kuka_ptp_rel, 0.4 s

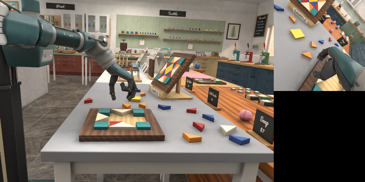R joints 96 77 -103 126 62 -54 43, 474 -226 67, -1 0 -100, 96 27 -1, 46, tips 15 16 124, 23 77 125, 6 77 125, -10 40 66, -21 39 59. Torso joints 659. Base. Camera 472 -978 261, 8 97 -22, 100 -7 5

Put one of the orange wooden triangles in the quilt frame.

PTP_REL {A1 -1.66, A2 -9.38, A3 -3.02, A4 -4.16, A5 -3.98, A6 4.21, A7 3.21}
GRIP(45.6)
SET_torso({t1 1.3})
